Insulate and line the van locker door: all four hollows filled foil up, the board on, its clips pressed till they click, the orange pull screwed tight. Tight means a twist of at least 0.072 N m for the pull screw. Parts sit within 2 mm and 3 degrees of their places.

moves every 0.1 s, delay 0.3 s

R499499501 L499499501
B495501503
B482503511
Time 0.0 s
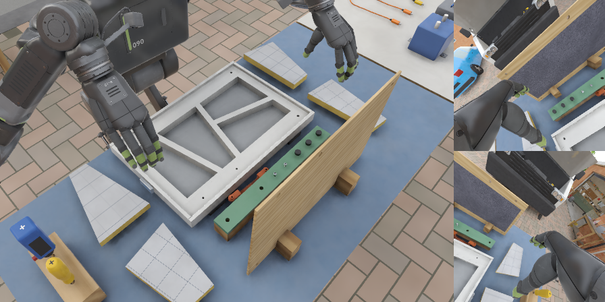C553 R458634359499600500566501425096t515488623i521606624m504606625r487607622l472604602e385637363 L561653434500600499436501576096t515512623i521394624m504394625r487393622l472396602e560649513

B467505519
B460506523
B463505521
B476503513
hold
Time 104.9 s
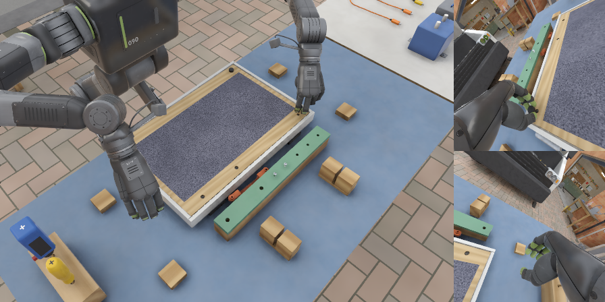C553 R457682353500600500551500414030t515525624i521569625m504570625r487570621l472572609e365628379 L557706449499600499501501600009t515466624i525443626m506442625r490458556l478458551e548658549

L499501500
L499501500
L500502500
Lt504482494i497511496r500499499
L500501501
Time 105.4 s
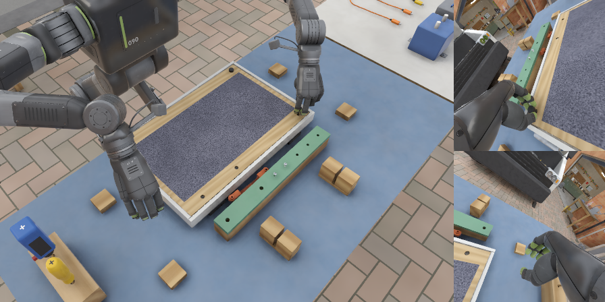C553 R457682353500600500551500414030t515525624i521569625m504570625r487570621l472572609e365628379 L556707448499600499501501600009t515466624i525443626m506442625r490458556l478458551e547659549

hold
hold
hold
hold
hold
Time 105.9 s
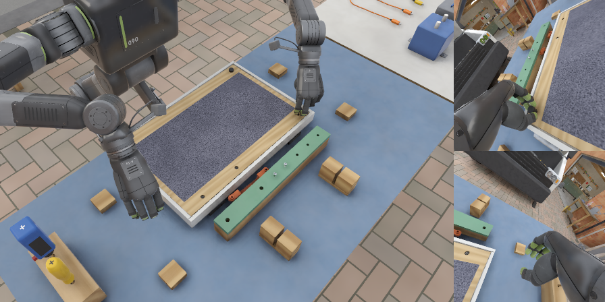C553 R457682353500600500551500414030t515525624i521569625m504570625r487570621l472572609e365628379 L557707448500600499501501600009t516467624i524443626m506442625r490457556l478458551e547659549

L499503501
L499505501
L499506501
L499507501
L499508501
hold
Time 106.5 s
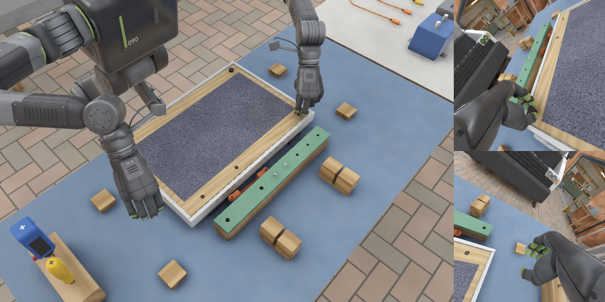C553 R457682353500600500551500414030t515525624i521569625m504570625r487570621l472572609e365628379 L557708448500600499501501600009t515467624i524443626m506442625r490457556l478458551e547659549

hold
L500500500500500500500
hold
hold
hold
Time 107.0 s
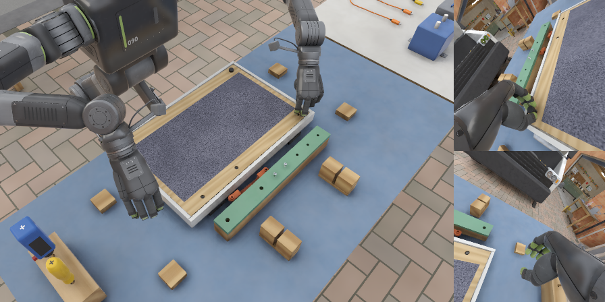C553 R457682353500600500551500414030t515525624i521569625m504570625r487570621l472572609e365628379 L557707448500600499501501600009t516467624i524443626m506442625r490457556l478458551e547659549

hold
hold
L500498501
Lt502483495i498509497m500507497
Lt501492498i499504499m500503499
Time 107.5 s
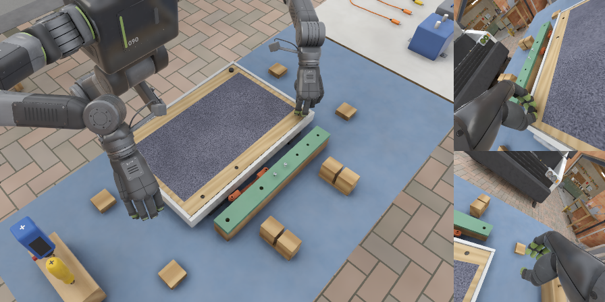C553 R457682353500600500551500414030t515525624i521569625m504570625r487570621l472572609e365628379 L557708448500600498501502600009t516467624i524443626m506442625r490457556l478458551e547659549

Lt500501500i499500500m499500500
Li500499500m500499500
Lt500501500i500498500m500498500
Lt500501500i500498500m500498500
Lt500504500i500496500m500496500
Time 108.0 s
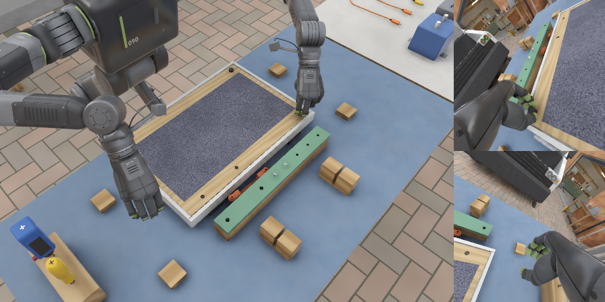C553 R457682353500600500551500414030t515525624i521569625m504570625r487570621l472572609e365628379 L557708448500600498501502600013t515469625i524442626m506441626r490457556l478458551e547659549

Lt500509499i500489499m500491499r500502504l500501504
Lt500506499i500491499r500501503l500501503
Lt500503500m500495500r500502506l501502505
Li499499500r500501504l500500503
L499497501l500500503
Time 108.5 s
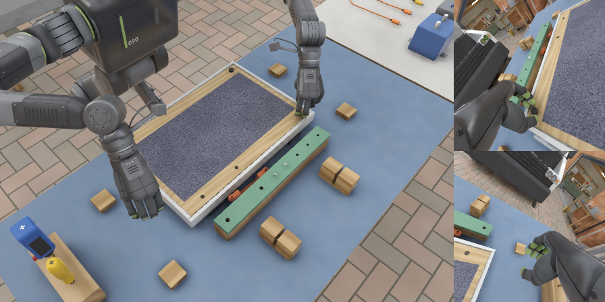C553 R457682353500600500551500414030t515525624i521569625m504570625r487570621l472572609e365628379 L557708448500600498501502600029t515476624i524432625m506432625r490459559l478459553e547659549

L498494500501500500500r500500502l500500503
L499493493r500500502l500500502
L500496485r500500502l501500501
L500500485r500500502l501500501
L500504491r500500502
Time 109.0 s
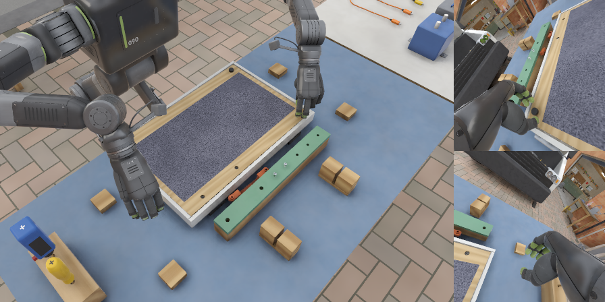C553 R457682353500600500551500414030t515525624i521569625m504570625r487570621l472572609e365628379 L557706447500600499501501600030t515476625i524431625m506431625r490460564l478460558e548659547

L500507497l500501501
L499507500
L499498502
L499486502
L492476490499505499500
